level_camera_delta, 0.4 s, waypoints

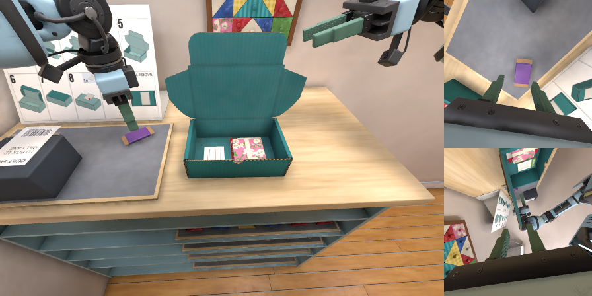R 171 86 371, -95 32 -5, 3 -5 -100, 36. L -224 253 346, 0 100 0, -51 0 86, 56. Base. Head -3 46. Camera 1179, 0 72 70, 100 0 0

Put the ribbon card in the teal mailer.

R500500500 L491510513501484500500 B500500500
